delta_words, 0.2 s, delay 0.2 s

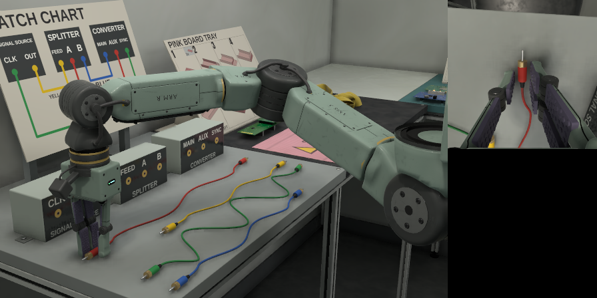R -217 469 927, 0 100 -1, -87 1 48, 20. Camera 489, 0 31 95, 100 0 0

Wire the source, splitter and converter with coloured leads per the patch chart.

R right 0 tipaway 0 close 20
